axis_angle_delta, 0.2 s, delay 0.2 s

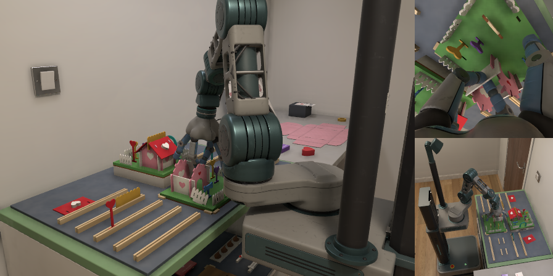R 441 -72 93, 13 2 -99, 1 100 3, 0, tips 0 -7 156, 98 0 155, 0 8 156, -97 0 156. Base. Camera -152 761 470, 54 -80 -27, -83 -56 0

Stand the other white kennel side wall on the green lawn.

position: 0.0 0.0 -1.0; rotation: -0.66 -0.74 -0.14 0.1; thumb: 0.0 2.7 -2.0; index: 0.0 0.0 0.0; middle: 0.0 -4.0 -3.6; ring: 0.0 0.0 0.0
base: 0.0 0.0 0.0
